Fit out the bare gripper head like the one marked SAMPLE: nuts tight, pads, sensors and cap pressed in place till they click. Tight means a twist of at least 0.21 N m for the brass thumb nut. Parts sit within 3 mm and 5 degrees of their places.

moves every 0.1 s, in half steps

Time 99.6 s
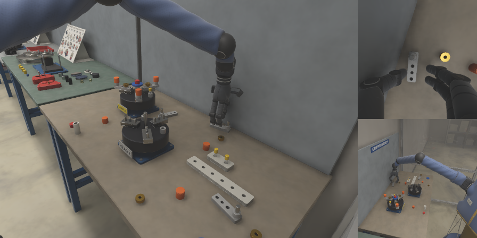C529 R547621470506600504450507414044t500464677i515530678m485530678e436493445

R492496501t500500499i500497500m500497500
R484492491t500504500i500495500m500496500
R474486478497504503500t500510500i500495500m500496500
R468476463499532504500t500503500i500498500m500499500
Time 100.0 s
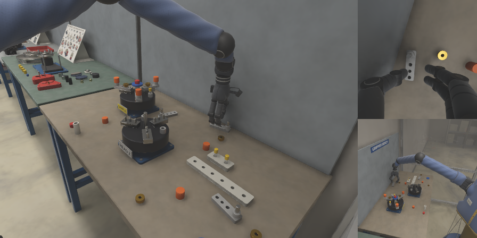C529 R545620468505600503449505414037t500467677i515526678m485527678e434491445

R471470460501562508500t500511497i500491498m500491498
R483472467505580510500t500504500i500499500m500498500
R497478479508588509500t500509498i500494498m500494499
R503482490508590509500t500499502i500503501m500502501
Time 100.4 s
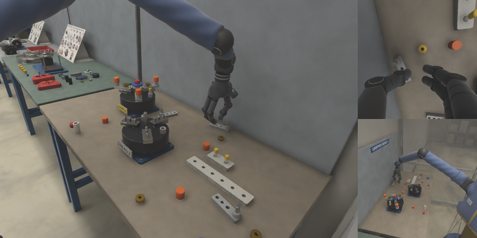C529 R541615462501600505412504454025t500475676i515522677m485522677e436480436

R508484496509590508500t500499501m500502501e536476429
R512484502513590503500
R513484503513592500500
R518488507513592498500
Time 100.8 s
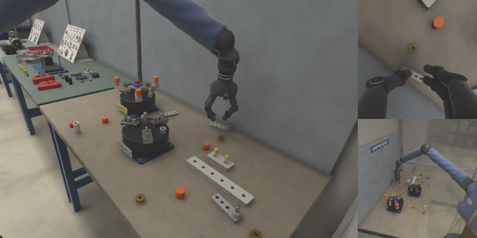C529 R544613462504599512402501519027t500475676i515524678m485524678e440472422

R525490513511590496500
R536502520510578495500e515522497
R546510529508560494500e517548527
R541520529504536495500e516560540
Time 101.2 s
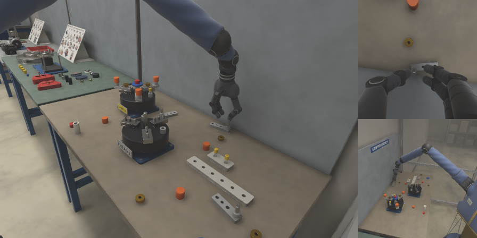C529 R552614466514598514428501569027t500475677i515524678m485524678e441473421

R528520523e517560538
R512512513e515544523
Re512526507
hold
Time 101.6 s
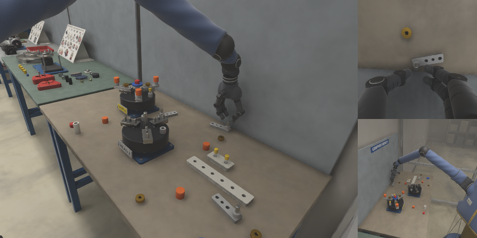C529 R557617470516598513432501574027t500475677i515524678m485524678e442479426

hold
hold
hold
hold
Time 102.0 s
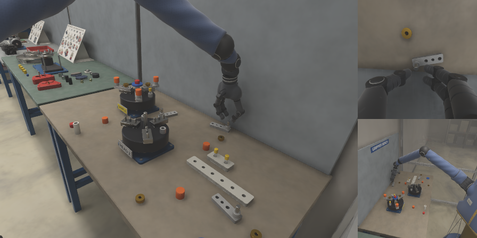C529 R557617470516598514432501573027t500475677i515524678m485524678e442479426

R497496500
hold
R497496500
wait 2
R500506500504500498500t500505500i500495500m500495500e512526505
R504516501e515536510
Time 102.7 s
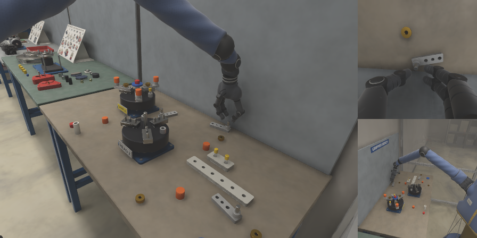C529 R557618470517597515432501573026t500475677i515524678m485524678e442480427

R507522501t500505500i500495500m500495500e517542511
R506518502501500498500t500505500i500495500m500495500e517540511
R503514500t500505500i500495500m500495500e512538513
R498508499t500505500i500495500m500495500e508534515
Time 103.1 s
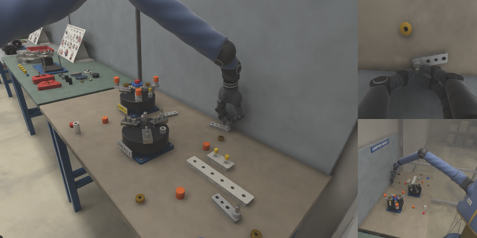C529 R559622471517597516432500574015t500481677i515518678m485518678e443485430

R497504497t500505500i500495500m500495500e509530511
R496500499t500505500i500495500m500495500e509526508
Rt500500501i500495500m500495500e510522503
Rt500499500i500499500m500495500
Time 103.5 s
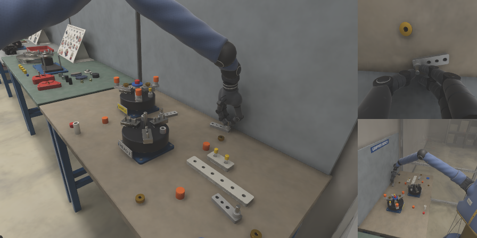C529 R559623470518597516432500574005t500486677i515514679m485512678e443487432

Rt500502499i500498499m500499499
R497498500t500506497i500496498m500498498
Rt500508497m500498498
hold
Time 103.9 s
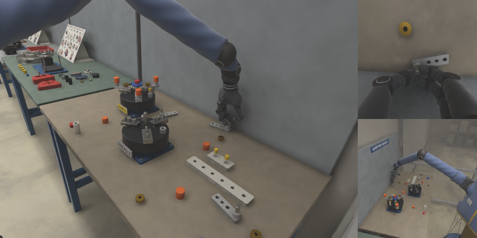C529 R559624471518597516432500574003t500486676i515513678m485509677e443487432

Rt500504499m500500501
Ri500496499m500501501
Rt500503499
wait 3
R497496497
hold
hold
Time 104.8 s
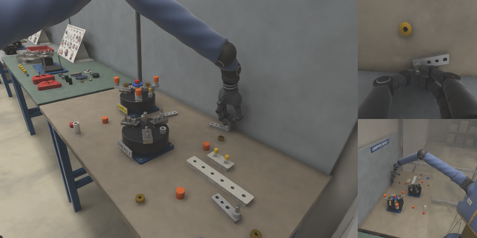C529 R559624471518597516432500574002t500486677i515514679m485509677e443487432

hold
R485496490e500514513
R474496484e491512524
R469496481e488506521
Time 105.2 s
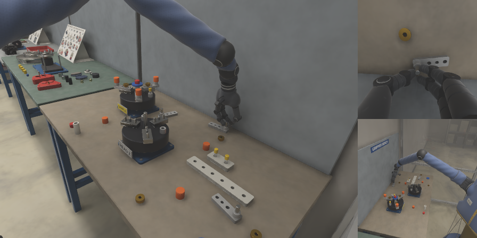C529 R556624468518597516432500574003t500486677i515514679m485509677e440486435

R468496479
R470496477
R470496477
R473496480
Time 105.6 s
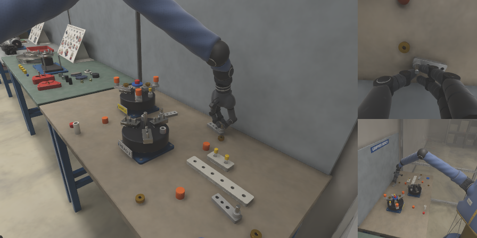C529 R550623464518597516432500574002t500487677i515513679m485509677e436483437

R476496482
R483496489
hold
hold
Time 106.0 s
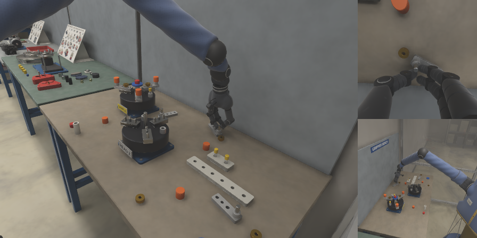C529 R547623462518597516432500574000t500489676i515511678m485509677e434480438

hold
Rt500499500i500501500m500502500
Rt500488501i500511500m500512501
Rt500477501i500517500m500523501
Rt500475501i500524501m500524501
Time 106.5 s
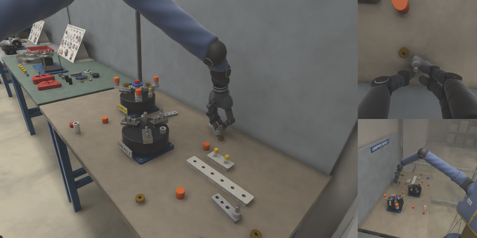C529 R547623462518597516432500574016t500479677i515518678m485518678e434480438

Rt500483500i500518500m500518500
Ri500511500
hold
hold
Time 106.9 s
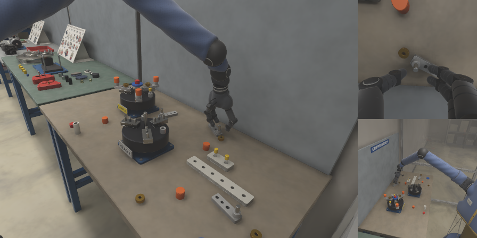C529 R547623462518597516432500574051t500463677i515536678m485536678e434481438

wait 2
R497492500
R497490500
R497484497500498500500
R497474497499492502500
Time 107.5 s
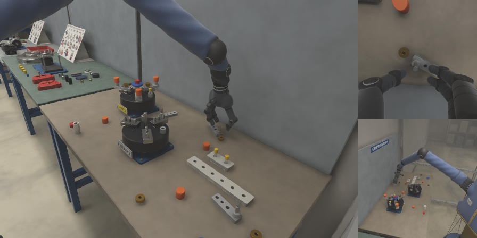C529 R547622462518597516432500573051t500463677i515536678m485536678e434480438

R496474502496472505500
R492486509491442508500
R493498512485422508500
R493504515482412509500
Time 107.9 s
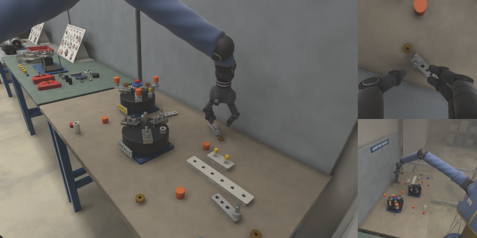C529 R546619464508599514410501544051t500463677i515536678m485536678e437484438

R490504515482410506500
R488504514482412503500
R487504512484426500500
R489504509488448498500
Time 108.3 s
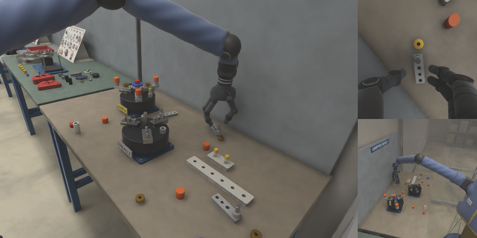C529 R544621467500600502401500484051t500463677i515536678m485536678e438496445

R493504505496470499500
hold
R497498497500498500500
hold
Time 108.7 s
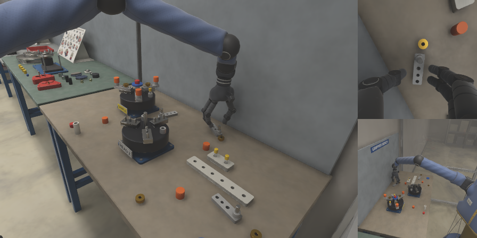C529 R544622467500600500404500470051t500463677i515536678m485536678e437499447

hold
hold
R496512499500502500500t500504500i500496500m500496500
R494528498500504500500t500505500i500495500m500495500
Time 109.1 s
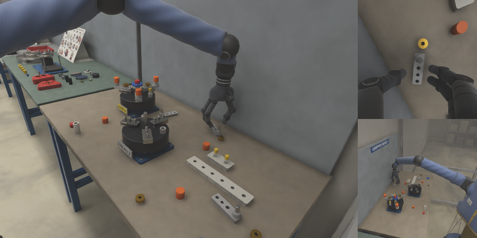C529 R544623467500600499404500471050t500463677i515536678m485536678e437500448

R494534498500504500500t500505500i500495500m500495500
R494528498t500505500i500495500m500495500
R494520498t500505500i500495500m500495500
R496512499t500505500i500495500m500495500
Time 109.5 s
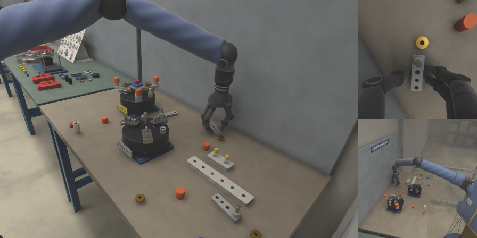C529 R543630467500600499404499472037t500470676i515529678m485529678e437504449

Rt500505500i500495500m500495500
Rt500505500i500495500m500495500
R497500497500502500500t500505500i500495500m500495500
Rt500505500i500495500m500495500
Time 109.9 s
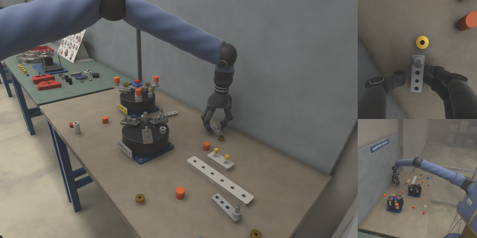C529 R543631467500600500404500473028t500474677i515525678m485525678e437504449

Rt500502499i500498499m500498499
Rt500508497i500495498m500495498
Rt500513495i500491497m500491497
Rt500514495i500490497m500490497
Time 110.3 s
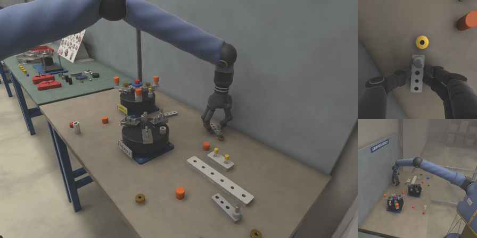C529 R543631467500600500404500473025t500475676i515523678m485523678e437504449

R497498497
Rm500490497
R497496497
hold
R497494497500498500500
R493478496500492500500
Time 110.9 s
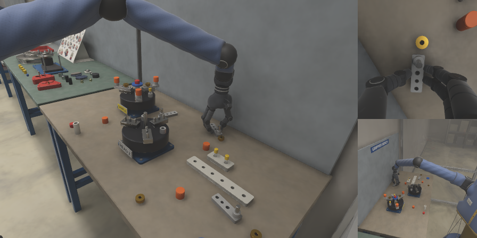C529 R543631467500600499404500473025t500476676i515523678m485523678e438504449

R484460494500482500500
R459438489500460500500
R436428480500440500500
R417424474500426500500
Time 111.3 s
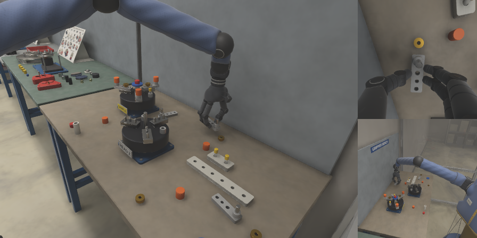C529 R536620465500600500415500448025t500476676i515523678m485523678e428497455

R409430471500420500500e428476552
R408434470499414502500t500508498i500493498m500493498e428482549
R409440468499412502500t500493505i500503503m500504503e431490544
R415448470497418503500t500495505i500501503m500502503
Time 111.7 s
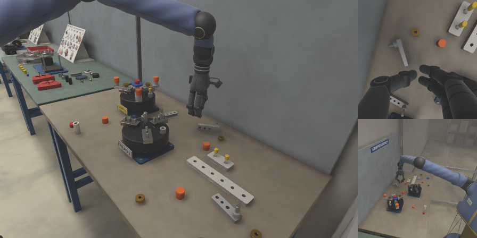C529 R518606459501600501460501408004t500487673i515514675m485514675e409491467

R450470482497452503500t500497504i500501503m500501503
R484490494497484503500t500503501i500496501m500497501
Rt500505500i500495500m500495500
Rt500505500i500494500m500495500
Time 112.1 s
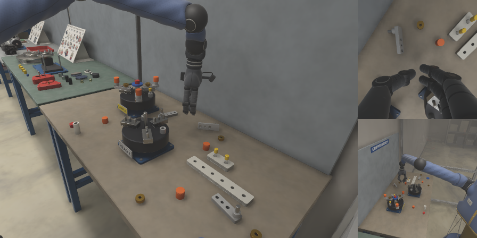C529 R511603457500600500481500402008t500485677i515515678m485515678e404491470

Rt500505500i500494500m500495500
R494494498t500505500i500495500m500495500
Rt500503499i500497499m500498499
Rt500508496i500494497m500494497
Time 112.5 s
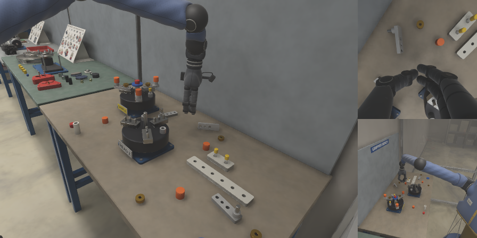C529 R511603457500600499481499402000t500491677i515508678m485509678e404491470

R498498499t500510495i500492496m500492496
R503506503t500503498i500498499m500498499e517500489
R512518507500498500500t500488501i500511501m500511501e528492479
R530528517501494498500t500480501i500520501m500517501e543508476
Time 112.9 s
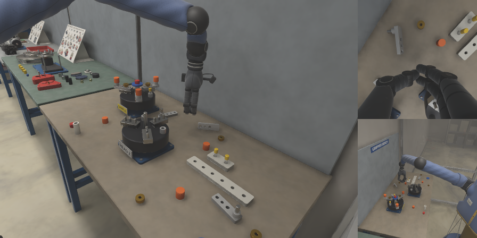C529 R513605457499600499481499402000t500492675i515507677m485508677e406490468

R548534527501492498500t500480502i500520501m500520502e558532478
R564538536501492498500t500486501m500514501
R572538542501492498500
R567536538501492498500
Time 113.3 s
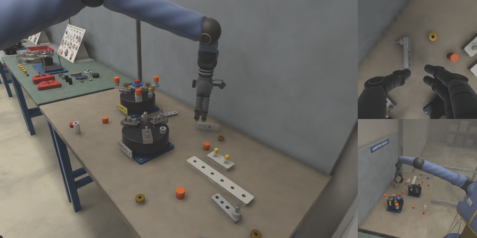C529 R526614465499600499487499401032t500472676i515526678m485527678e418497463

R557534532501492498500i500501500
R539528522503494497500
R521522512
R506510505
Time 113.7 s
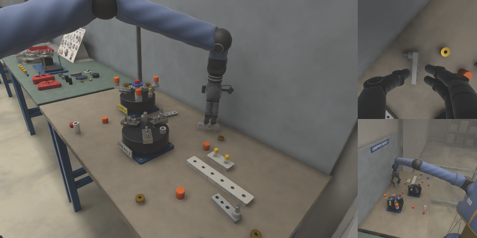C529 R535620470499600499491499400034t500471676i515527678m485528678e428504459

hold
hold
R497498497
hold
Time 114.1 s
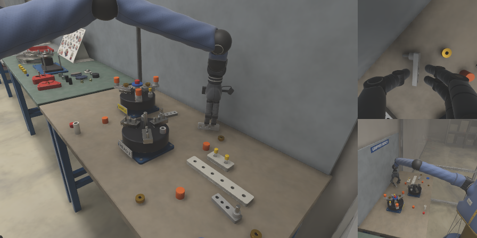C529 R536621470500600500491500400034t500471676i515527678m485528678e428505459

hold
R497508497
R497520497
R498526499
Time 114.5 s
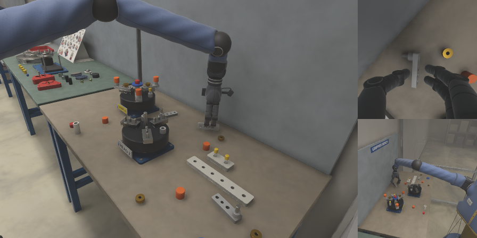C529 R536624470500600500491500400034t500471676i515527678m485528678e428507459

R497522500
R496516499
R496510499
hold
